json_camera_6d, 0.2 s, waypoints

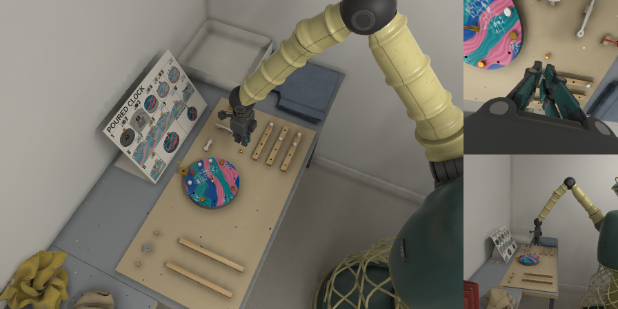R 39 -57 1426, 2 50 86, 51 -75 42, 8. Base. Camera 1336, -1 -51 -86
{"arm": {"position": [0.039, -0.057, 1.426], "rotation": [-0.862, -0.427, 0.272, 0.506, -0.752, 0.423], "gripper": 0.008}, "base": [0.000, 0.000, 0.000]}

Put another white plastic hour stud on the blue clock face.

{"arm": {"position": [0.000, -0.024, 1.408], "rotation": [-0.840, -0.460, 0.289, 0.543, -0.726, 0.422], "gripper": 0.000}, "base": [0.000, 0.000, 0.000]}
